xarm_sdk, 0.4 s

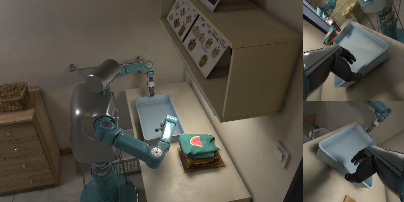R 447 -75 104, 1 0 -100, 2 100 0, 44, tips 15 18 124, 21 76 125, 4 76 125. L 453 407 106, 0 0 -100, 0 100 0, 44, tips 15 -18 124, 21 -76 125, 4 -77 125. Base. Camera 132 -1375 1378, 14 79 -60, 98 -20 -3
right.set_servo_cartesian([447.0, -75.1, 104.1, 180.0, 0.4, 178.9])
right.set_gripper_position(388)
right.move_thumb(14.7, 17.5, 124.1)
right.move_index(20.6, 76.4, 125.0)
right.move_middle(3.8, 76.3, 125.3)
left.set_servo_cartesian([452.9, 407.0, 105.6, 179.8, 0.2, 179.9])
left.set_gripper_position(388)
left.move_thumb(14.7, -17.6, 124.0)
left.move_index(21.4, -76.2, 125.4)
left.move_middle(4.4, -76.6, 125.2)
base.move(0.0, 0.0, 0.0)

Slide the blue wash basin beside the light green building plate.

right.set_servo_cartesian([431.1, -80.5, 136.1, 180.2, 0.2, 176.4])
right.set_gripper_position(498)
right.move_thumb(14.7, 9.1, 124.1)
right.move_index(20.6, 83.9, 125.0)
right.move_middle(3.8, 84.8, 125.4)
left.set_servo_cartesian([433.3, 401.4, 136.9, 180.1, 0.0, 182.6])
left.set_gripper_position(495)
left.move_thumb(14.6, -9.1, 124.0)
left.move_index(21.4, -84.0, 125.5)
left.move_middle(4.4, -84.0, 125.2)
base.move(0.0, -0.2, 0.0)
